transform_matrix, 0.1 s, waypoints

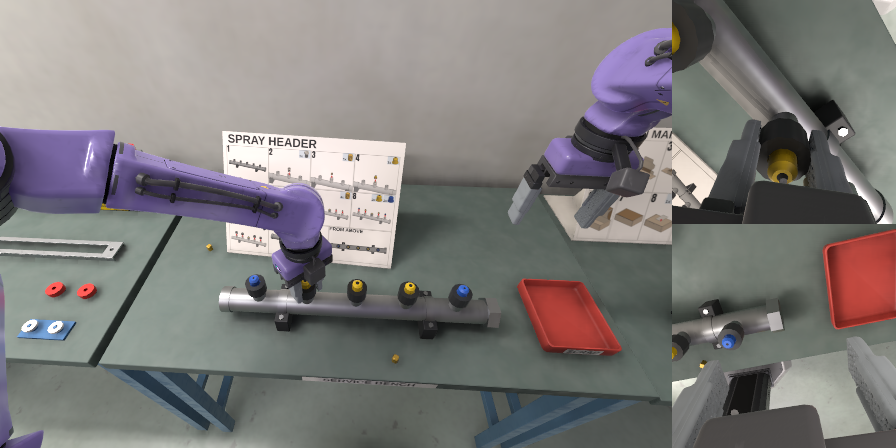R 503 -303 288, 0 0 -100, 0 -100 0, 94. L 453 90 104, 0 1 -100, -68 74 1, 36. Base. Head 5 46. Camera 131 6 627, 69 6 -72, 8 -100 0
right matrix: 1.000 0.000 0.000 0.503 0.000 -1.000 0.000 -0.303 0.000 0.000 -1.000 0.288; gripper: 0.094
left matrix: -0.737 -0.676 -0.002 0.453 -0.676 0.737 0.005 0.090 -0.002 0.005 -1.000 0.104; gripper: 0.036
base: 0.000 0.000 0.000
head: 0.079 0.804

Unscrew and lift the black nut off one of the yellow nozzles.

right matrix: 1.000 0.000 0.001 0.502 0.000 -1.000 0.000 -0.303 0.001 0.000 -1.000 0.288
left matrix: -0.571 -0.821 -0.002 0.452 -0.821 0.571 -0.004 0.089 0.004 -0.001 -1.000 0.104; gripper: 0.026
base: 0.000 0.000 0.001
